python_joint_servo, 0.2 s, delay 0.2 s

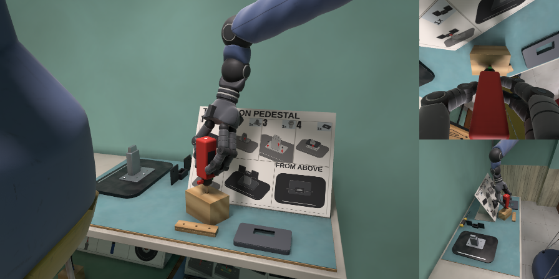R joints 96 46 -114 105 -66 23 -79, 650 -226 983, -31 27 -91, -67 -74 2, 36, tips 0 -29 176, 15 29 178, -15 29 178. Torso joints 831. Base. Camera -116 -339 1290, 95 13 -29, 13 -99 -1
arm.servo_j([1.682, 0.809, -1.990, 1.839, -1.161, 0.397, -1.374])
arm.gripper.move(0.036)
arm.move_thumb(0.000, -0.029, 0.176)
arm.move_index(0.015, 0.029, 0.178)
arm.move_middle(-0.015, 0.029, 0.178)
torso.move(0.831)
base.move(0.000, 0.000, 0.000)

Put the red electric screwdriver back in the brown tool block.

arm.servo_j([1.680, 0.809, -1.990, 1.837, -1.157, 0.393, -1.376])
arm.gripper.move(0.043)
arm.move_thumb(0.000, -0.034, 0.176)
arm.move_index(0.015, 0.033, 0.178)
arm.move_middle(-0.015, 0.033, 0.178)
